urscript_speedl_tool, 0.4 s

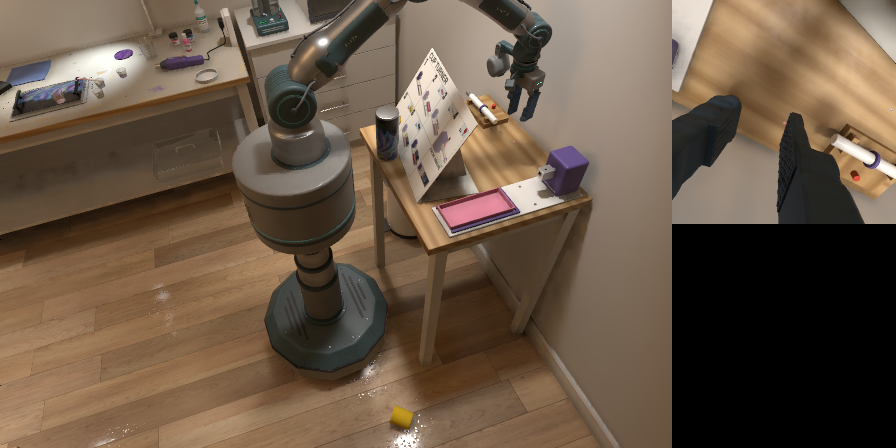R 458 834 1137, 3 100 4, -52 -2 85, 36. Base. Camera 1843, -7 75 66, 100 10 0

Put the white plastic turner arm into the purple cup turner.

speedl(in_tool([-0.008, 0.022, 0.011, -0.01, -0.03, -0.25]), a=5)
rq_move(153)
set_base([0.000, 0.000, 0.000])
